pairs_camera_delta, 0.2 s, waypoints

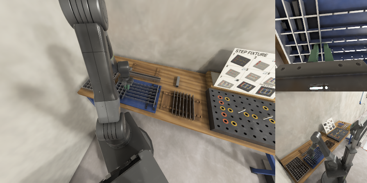R -92 -34 800, 0 58 81, 95 25 -18, 15. Base. Head -32 54. Camera 659, 0 -58 -81

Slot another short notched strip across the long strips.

position x=+0 y=-10 z=-16 | base forward=+0 left=+0 turn_left=+0.0
